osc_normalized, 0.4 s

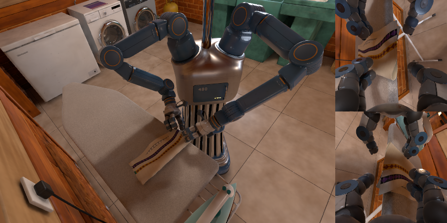R 369 -191 895, 87 21 -44, 48 -49 73, 62, tips 0 -42 116, 15 42 118, -15 42 117. L 430 -127 891, 9 -80 -60, -48 49 -72, 62, tips 0 42 116, 15 -42 117, -15 -42 117. Camera 911 -173 1586, -68 -7 -73, 1 100 -10

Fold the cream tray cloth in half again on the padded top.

[0.069, -0.071, -0.124, -0.094, -0.081, 0.001, 0.39, 0.000, 0.081, 0.001, 0.000, -0.083, 0.000, 0.000, -0.080, 0.000, 0.067, -0.073, -0.096, -0.102, -0.090, -0.004, 0.38, 0.000, -0.079, 0.000, 0.000, 0.080, 0.001, 0.000, 0.080, 0.001]
